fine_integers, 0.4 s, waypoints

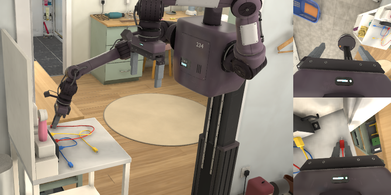R 478 -549 15, 32 -13 -94, -37 -93 0, 14. L 519 178 528, 0 0 -100, 0 -100 0, 110. Base. Camera 1255 1079 968, -58 -71 -40, -79 61 7
47840,-54908,1489,29739,-5758,5242,1399,51890,17801,52775,-31398,4,26,11000,0,0,0

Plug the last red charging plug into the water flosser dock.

47546,-53756,8067,30054,-4797,5398,0,51904,17814,52769,-31411,1,10,11000,17,-3,5
